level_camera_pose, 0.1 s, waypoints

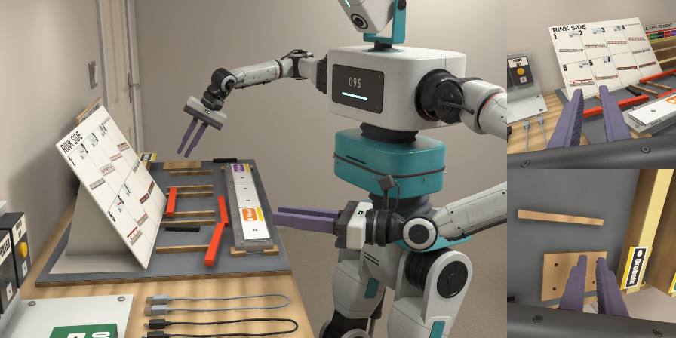R -226 458 1764, -51 86 -4, -86 -51 -8, 14. L 50 401 1045, -94 0 33, 33 0 94, 24. Base. Camera 531, 0 28 96, 100 1 0
R444615691449586496414449492014 L512600511406500533533500594024 B500500500

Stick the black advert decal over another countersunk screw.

R429614694434575494425434494014 L512600511406500534534500594024
